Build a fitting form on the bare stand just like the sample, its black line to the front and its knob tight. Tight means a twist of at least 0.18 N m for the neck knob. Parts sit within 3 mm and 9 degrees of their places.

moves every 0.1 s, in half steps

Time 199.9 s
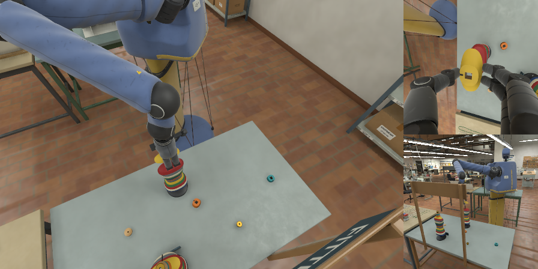C556 R465678349489597521546523414044t500467676i515533678m485533678e384553376

hold
hold
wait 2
R503496503
R504496505
hold
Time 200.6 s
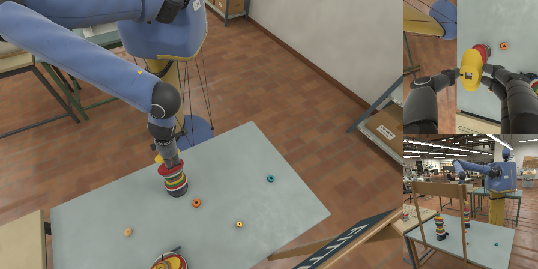C556 R466678349489597521546523414044t500467676i515533678m485533678e384554376

R500498503
hold
hold
R500506503
R500520503
R498528501497500500500
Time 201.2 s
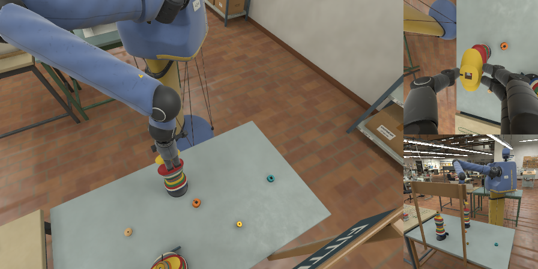C556 R466681349489597521546523414044t500467676i515533678m485533678e385554375

R498528501
R500522503
R500514503
R500508503
R500504503
